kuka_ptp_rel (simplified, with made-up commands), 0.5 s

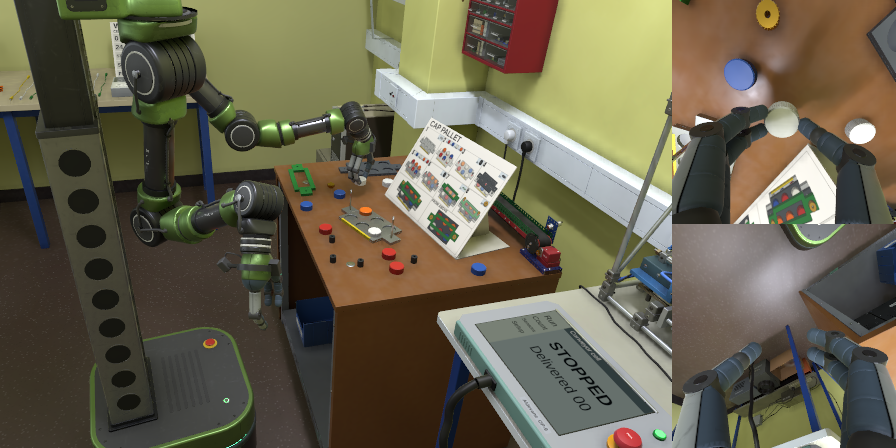R joints 56 -18 141 -30 -100 -120, 207 -466 116, 16 0 -99, 55 83 9, 50, tips 0 -34 146, 12 33 146, -12 33 146. L joints -8 33 68 -24 -70 -141, 710 167 66, -2 -1 -100, 88 48 -3, 31, tips 0 23 145, 12 -25 146, -12 -25 147. Torso joints 559. Base. Camera -9 -1297 826, 34 79 -50, 93 -38 4

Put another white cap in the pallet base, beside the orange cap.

R: PTP_REL {A1 -0.06, A2 -0.02, A3 0.03, A4 -0.04, A5 -0.02, A6 0.04}
L: PTP_REL {A1 -10.44, A2 1.75, A3 -1.14, A4 -1.18, A5 -1.91, A6 2.29}
L: GRIP(16.5)
L: SET_thumb({thumb_x 0.0, thumb_y 3.1, thumb_z 2.2})
L: SET_index({index_x 0.0, index_y -0.7, index_z 0.9})
L: SET_middle({middle_x 0.0, middle_y -0.7, middle_z 0.6})
